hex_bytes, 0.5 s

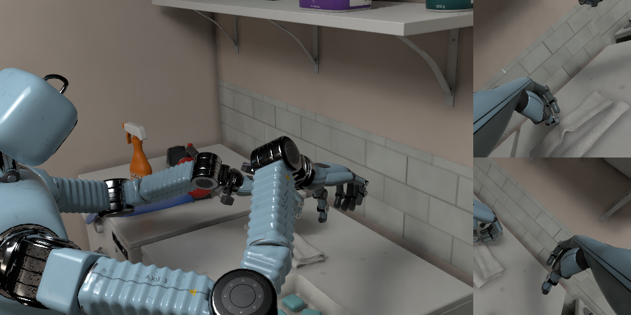R 169 501 1035, 8 99 8, 72 -11 68, 44, tips 16 59 128, 25 119 128, 6 119 127, -11 120 122, -28 123 106. L 85 622 1247, 15 99 5, -94 16 -31, 5, tips 17 -80 126, 25 -102 127, 7 -100 127, -11 -104 123, -28 -106 107. Camera 695, -2 34 94, 100 6 0

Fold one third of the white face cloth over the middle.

80080080080080080098380080080080080080080080080080080080080080080081884388E8C78177FBB527F584D7F97F37E880480079D8028007E38017FF7B97ED
